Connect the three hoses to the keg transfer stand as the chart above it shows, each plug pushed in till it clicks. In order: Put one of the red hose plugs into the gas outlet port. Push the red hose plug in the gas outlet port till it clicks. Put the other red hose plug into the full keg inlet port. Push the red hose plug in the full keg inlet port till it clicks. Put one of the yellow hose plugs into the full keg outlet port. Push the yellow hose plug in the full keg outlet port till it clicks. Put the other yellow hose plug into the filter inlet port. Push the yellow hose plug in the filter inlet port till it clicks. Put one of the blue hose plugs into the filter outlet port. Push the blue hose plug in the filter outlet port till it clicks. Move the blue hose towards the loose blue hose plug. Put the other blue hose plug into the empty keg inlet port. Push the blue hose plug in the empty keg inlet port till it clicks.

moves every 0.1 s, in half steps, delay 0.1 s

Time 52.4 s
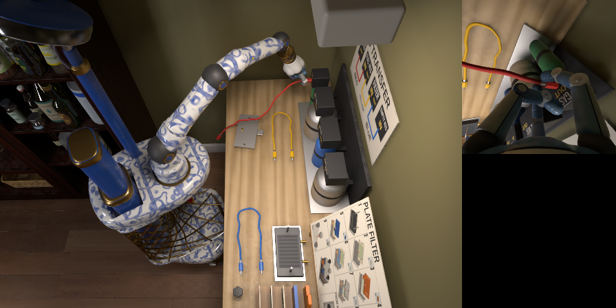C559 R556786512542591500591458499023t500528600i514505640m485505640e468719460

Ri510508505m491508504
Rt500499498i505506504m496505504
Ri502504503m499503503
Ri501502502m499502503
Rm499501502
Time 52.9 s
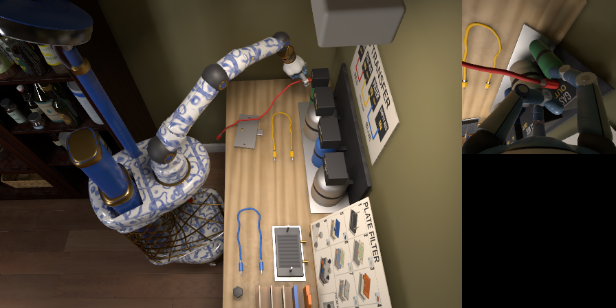C559 R556786512542591500591458499039t500527599i524514645m476513645e468719460

Ri500500501
Rt500500501
Rt500501501
R500498500t500501502
R496482498500502500500t500501502
R490464499500506500500
R480448498498516504500t500500501
R472442499499524506500
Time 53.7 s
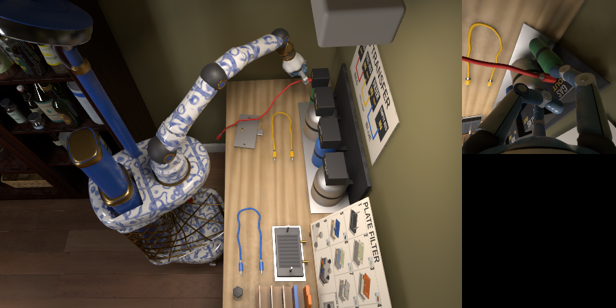C559 R554779512541591497591459493041t500529602i525514646m475514646e466717460

R459452496501538508500
R449468491503552512500
R437494488503560514500
R426518483505562514500
R414532478505562514500
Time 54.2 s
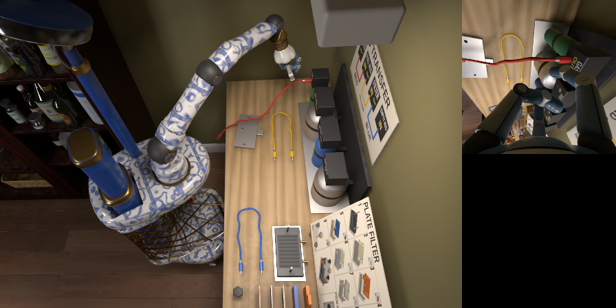C559 R538774509527595485582469451041t500528602i525514646m475514646e461715463

R405540475507562513500
R401548473509562511500
R401550471511562509500
R401550469511562509500
R401552469511562509500
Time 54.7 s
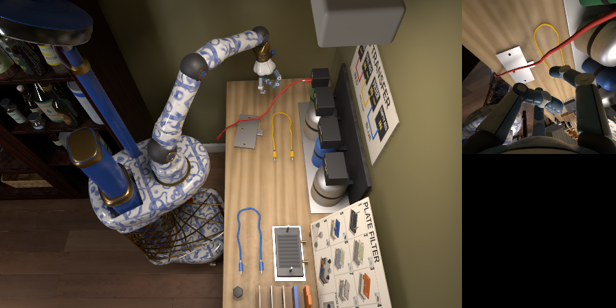C559 R515786502511598483548480415041t500528602i525514646m475514646e452705459

R401554469513562507500e463464467
R403554469515562505500
R403554469514562503500
R403554471512560503500
R407552473512560501500
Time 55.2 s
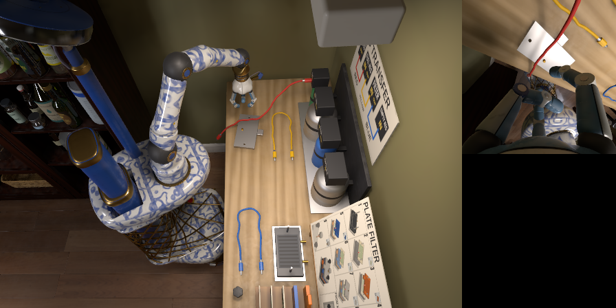C559 R487801494501600493493493400041t500528602i525514646m475514646e440695451

R415550474514562499500
R417552476514562497500
R421556477512560495500e460490502
R434556484509558493500e445500531
R449552489509554493500e437510550
